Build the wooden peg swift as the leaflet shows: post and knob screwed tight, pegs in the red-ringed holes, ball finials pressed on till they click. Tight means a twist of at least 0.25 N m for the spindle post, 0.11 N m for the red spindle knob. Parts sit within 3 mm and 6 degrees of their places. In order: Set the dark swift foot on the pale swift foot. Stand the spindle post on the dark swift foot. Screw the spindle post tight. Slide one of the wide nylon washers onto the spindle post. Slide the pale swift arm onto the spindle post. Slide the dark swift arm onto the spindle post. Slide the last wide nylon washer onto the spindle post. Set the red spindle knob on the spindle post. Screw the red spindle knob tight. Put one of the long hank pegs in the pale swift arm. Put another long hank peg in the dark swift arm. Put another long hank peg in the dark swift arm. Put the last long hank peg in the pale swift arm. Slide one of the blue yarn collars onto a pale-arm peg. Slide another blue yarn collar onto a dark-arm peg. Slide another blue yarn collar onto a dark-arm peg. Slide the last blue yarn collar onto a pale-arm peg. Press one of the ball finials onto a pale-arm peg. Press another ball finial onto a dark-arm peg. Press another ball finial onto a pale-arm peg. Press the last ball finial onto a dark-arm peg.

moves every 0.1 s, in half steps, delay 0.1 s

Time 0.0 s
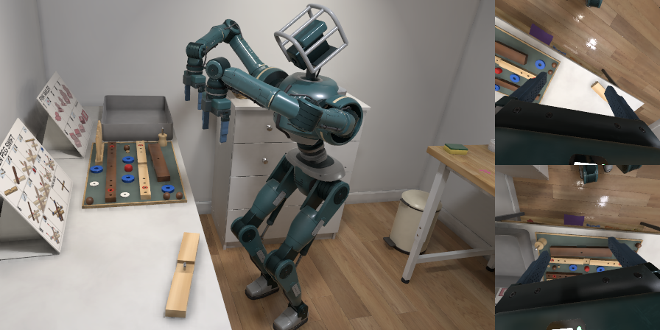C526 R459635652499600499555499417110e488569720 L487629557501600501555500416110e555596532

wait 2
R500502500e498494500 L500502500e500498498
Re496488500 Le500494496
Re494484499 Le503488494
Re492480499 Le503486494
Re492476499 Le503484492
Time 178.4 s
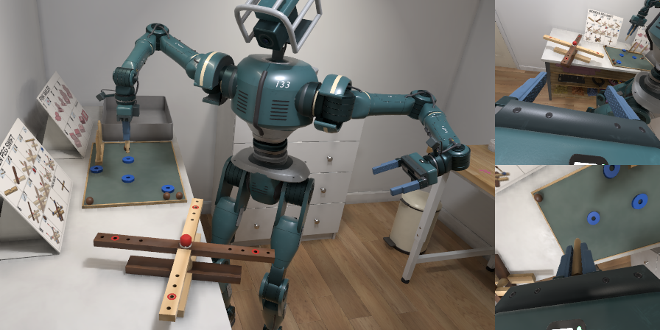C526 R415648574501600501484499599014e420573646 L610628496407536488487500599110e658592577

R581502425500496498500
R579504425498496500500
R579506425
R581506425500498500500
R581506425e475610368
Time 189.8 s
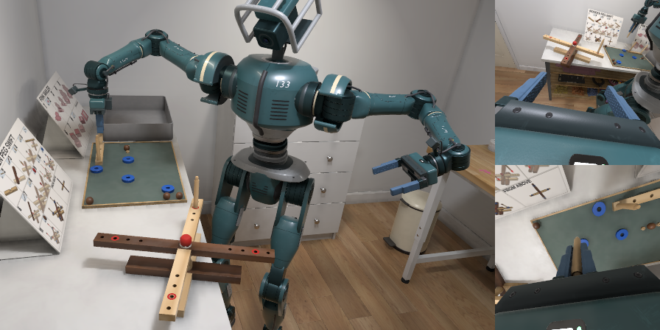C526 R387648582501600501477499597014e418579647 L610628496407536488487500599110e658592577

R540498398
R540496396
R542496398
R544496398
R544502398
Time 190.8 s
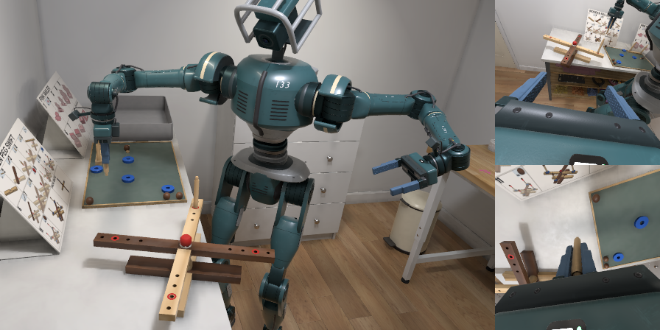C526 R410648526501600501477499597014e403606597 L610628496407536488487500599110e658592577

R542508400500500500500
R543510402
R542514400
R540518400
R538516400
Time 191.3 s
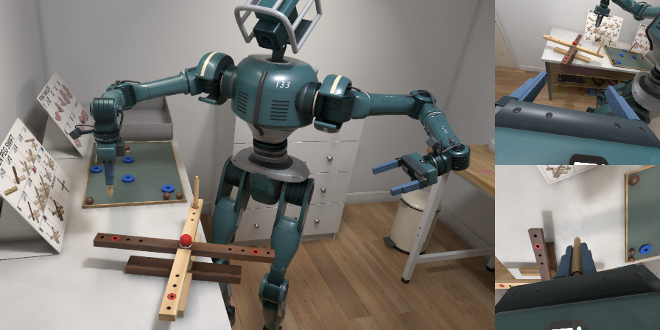C526 R420651501502600502477498597014e409610574 L610628496407536488487500599110e658592577

R538516402
R535520407
R529528419
R518536448
R506540479
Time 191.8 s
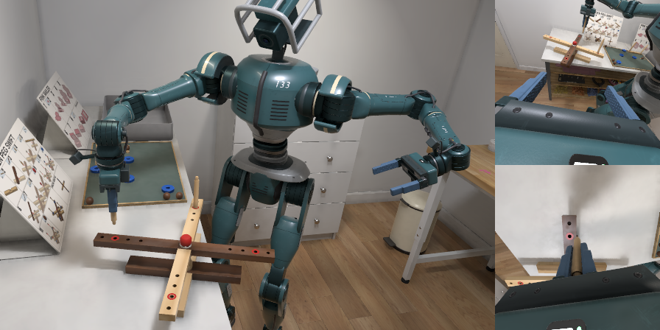C526 R431657474502600502477498597014e426610548 L610628496407536488487500599110e658592577

R500528496
hold
R500502500
hold
hold
hold
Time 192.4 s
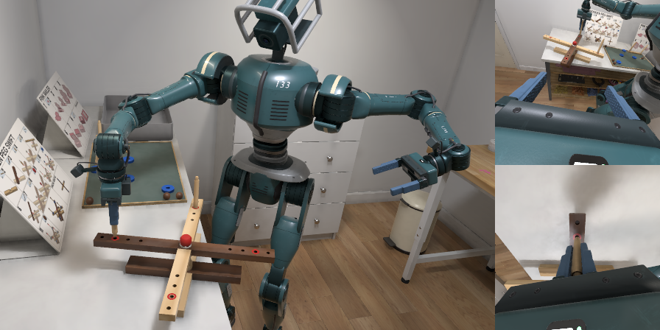C526 R431662473501600501477499597014e426611548 L610628496407536488487500599110e658592577

R500502498
R500504498
R500510498
R500514500
R500518500
R500520502
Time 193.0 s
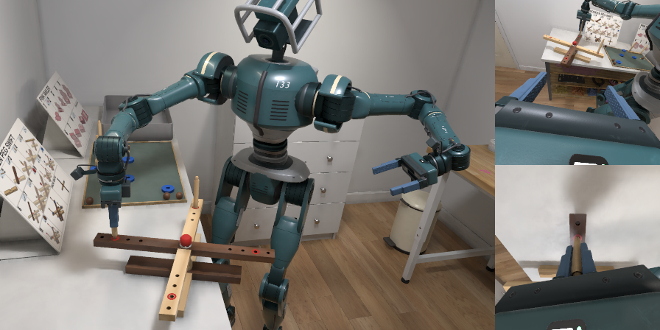C526 R431664472501600502477499597014e427612547 L610628496407536488487500599110e658592577

R500514502
hold
hold
hold
R500500500500500500520
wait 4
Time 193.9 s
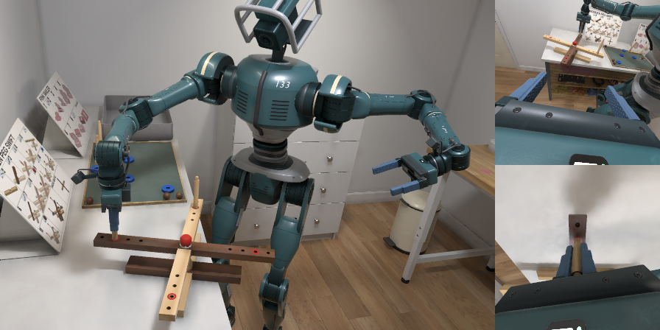C526 R431667473501600501477499597014e427613548 L610628496407536488487500599110e658592577

hold
hold
hold
R508490501
R524470505
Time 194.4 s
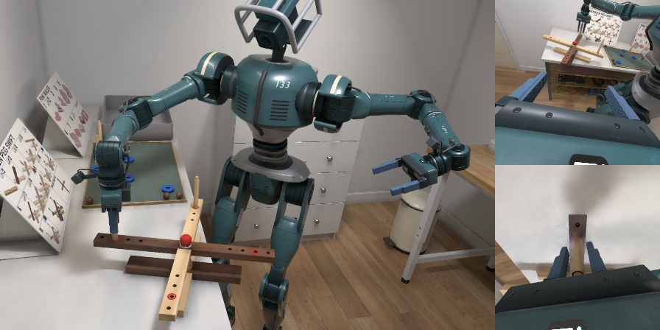C526 R432666473501600501477499597034e427613548 L610628496407536488487500599110e658592577

R530444505
R522418503500498500500
R507410513500496500500
R492420533500496500500
R475444558500496500500e455476545
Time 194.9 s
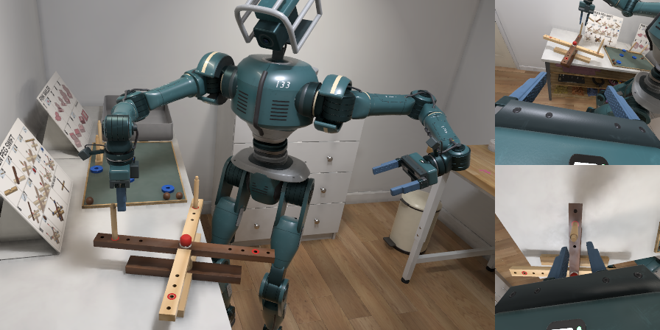C526 R435646477501600501475499597034e423606550 L610628496407536488487500599110e658592577

R463468578502494498500e441480572
R459490592502494498500
R458498600
R460500602500496500500
R460500602500494500500
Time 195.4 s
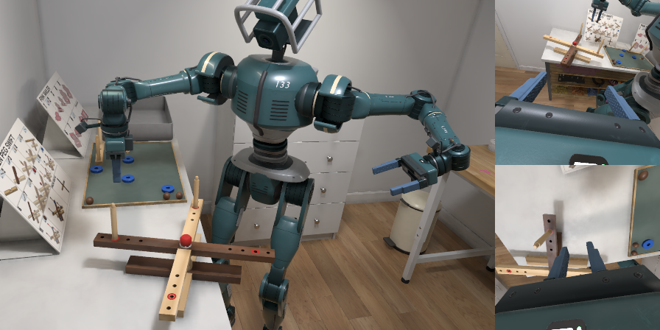C526 R426642498501600501471499596034e411604567 L610628496407536488487500599110e658592577

R458500602502494498500
R458500602502494498500
R458502600
R461502598502496500500
R461502596502494500500
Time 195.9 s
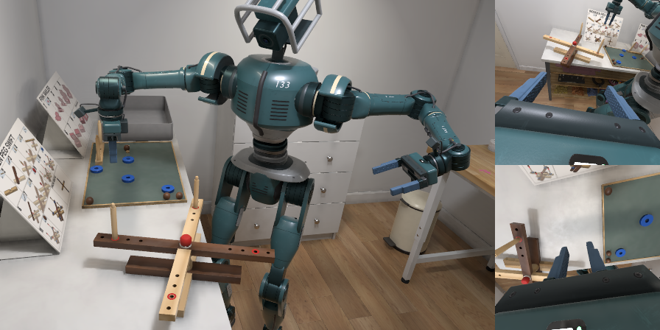C526 R415642526501600501467499594034e403602596 L610628496407536488487500599110e658592577

R461502596500494500500
R459502596500496498500
R459500598500496498500
R459498598502494500500
R456498600
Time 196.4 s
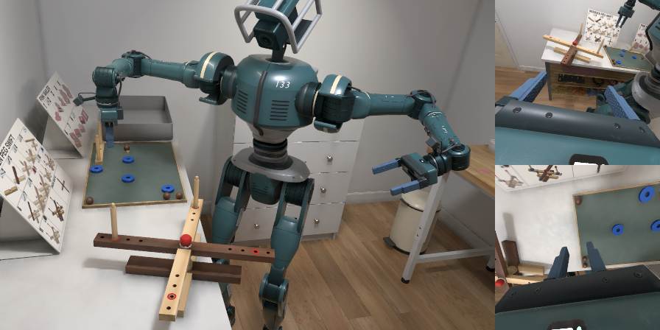C526 R403642555501600501461499592034e408591630 L610628496407536488487500599110e658592577

R456500600500496500500
R456502602500494500500
R456502600
R454502599500496500500
R455504597500494500500
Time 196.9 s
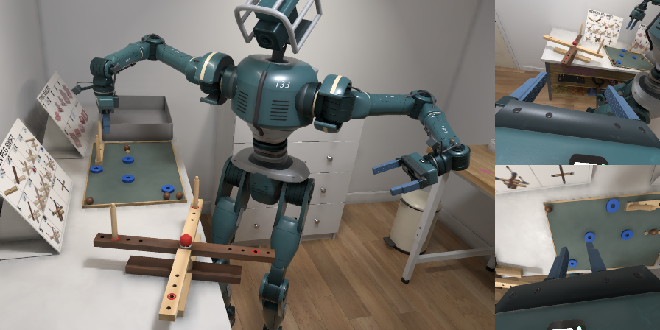C526 R392642580501600501458499591034e419581648 L610628496407536488487500599110e658592577

R455508597
R459510598500496500500e540486535
R460510600500494500500e539494533
R462512600502494500500e535494528
R460514602502496500500e528498521
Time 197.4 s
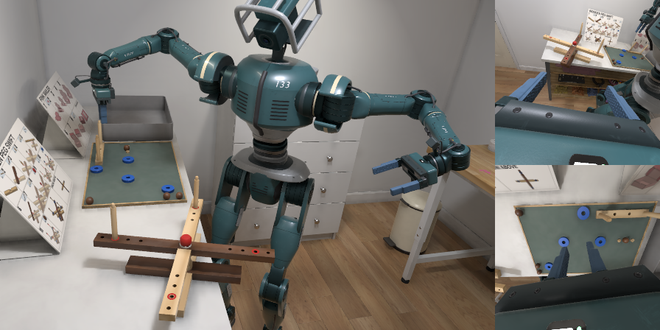C526 R380645610501600501453500588034e433575661 L610628496407536488487500599110e658592577

R456516600500496500500
R457520596500494500500
R457522594
R457524594502496502500
R459526594502494502500e494520501
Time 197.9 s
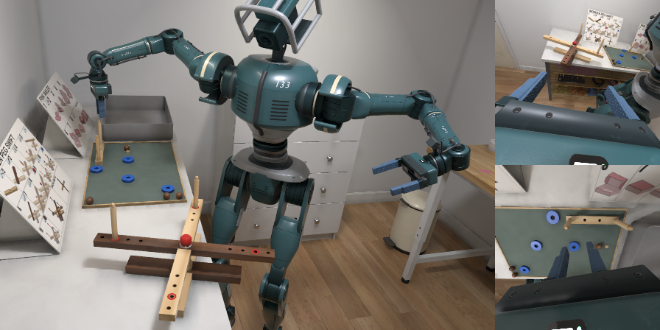C526 R369650634502600501450500587034e436576663 L610628496407536488487500599110e658592577

R459528592500494500500e490530499
R459532592500496500500
R462532588502496502500
R470532571502496502500
R481534542
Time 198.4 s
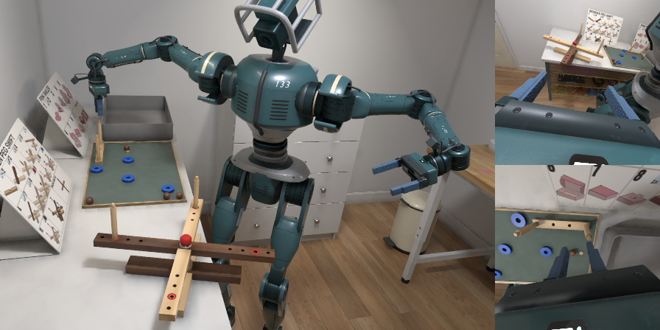C526 R359659661501600501446500584034e431584661 L610628496407536488487500599110e658592577

R490528517
hold
R498502500
hold
R500500500
R500512500500498500500
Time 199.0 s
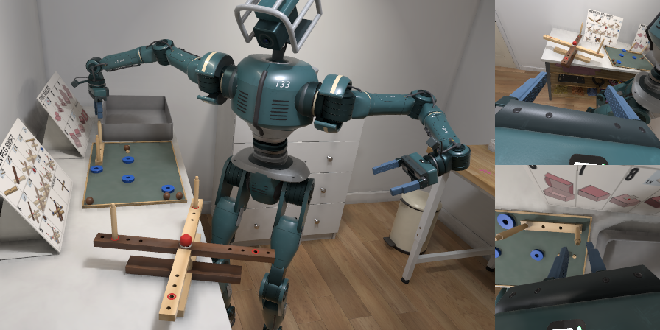C526 R357662663501600501445499584034e429587659 L610628496407536488487500599110e658592577

R500536502
R498558502
R498570502
R500570500
R500562502e487536486
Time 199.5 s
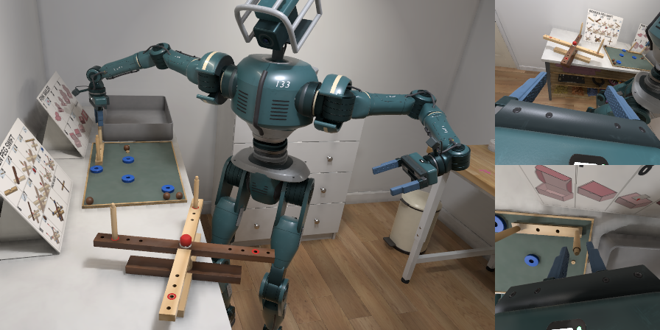C526 R357674663501600501445499583034e426591657 L610628496407536488487500599110e658592577

R500550500500500500500
R500536498
R500522500
hold
hold
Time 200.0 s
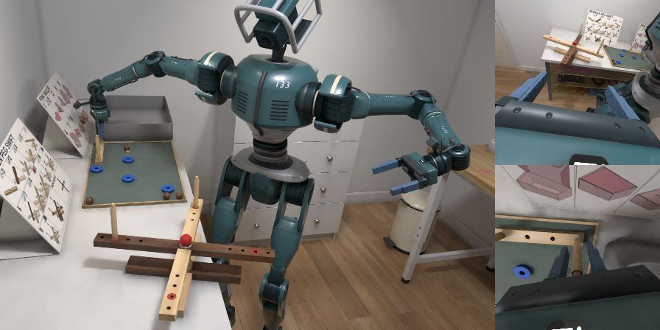C526 R357686663501600501445500583034e423598654 L610628496407536488487500599110e658592577

hold
R500500500500500500466
hold
hold
hold
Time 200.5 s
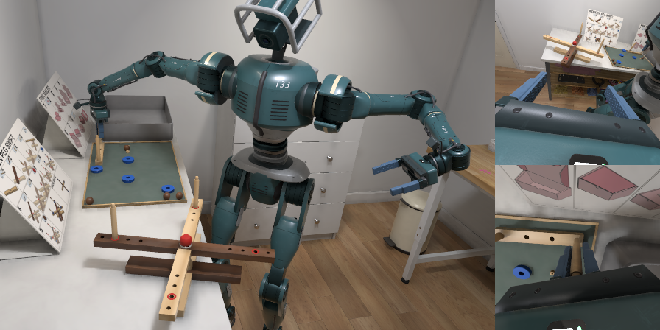C526 R357686663501600501445499583016e423598654 L610628496407536488487500599110e658592577

hold
hold
R500488500
R500470498
R500446498
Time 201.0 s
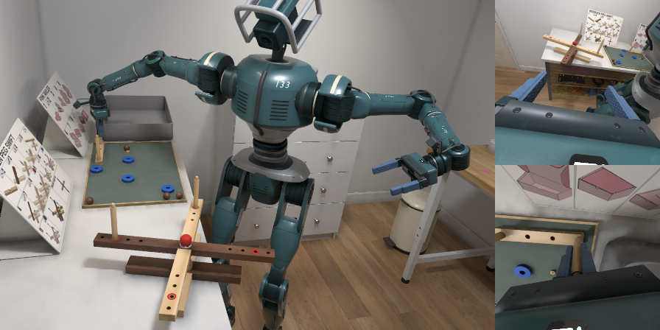C526 R357684663501600501445499583014e423597654 L610628496407536488487500599110e658592577

R502426500
R502414500
R500408500
R498410500e515470512
R500414500e515472510
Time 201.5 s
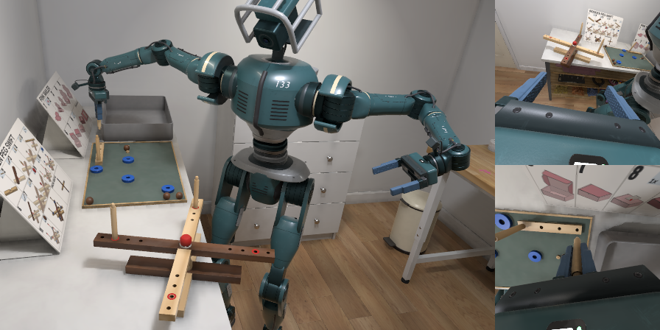C526 R357662663501600502445499583014e428587659 L610628496407536488487500599110e658592577

R500426500e509474505
R502444500e506480503
R502466500e504490502
hold
hold
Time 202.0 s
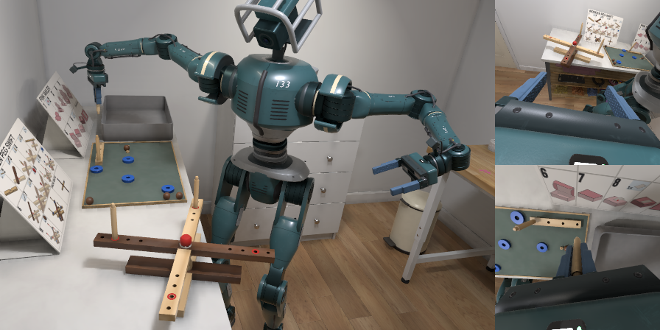C526 R357647663501600501445499583014e431581660 L610628496407536488487500599110e658592577

hold
hold
B502502500
B509507500
R500498498 B518514499
B526521499
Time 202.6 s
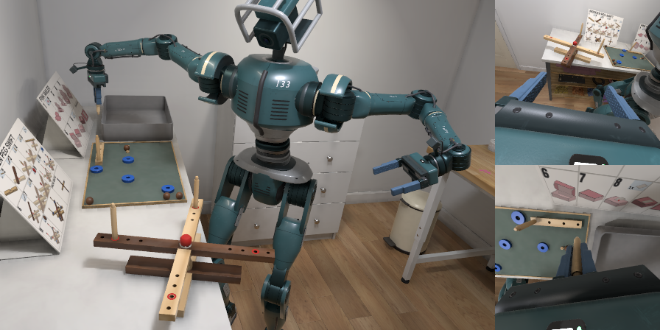C526 R358648661501600501445500583014e432581656 L611628494407536488487500599110e659592573

B532527500
B537531500
B539533499
B539532499
B537530500
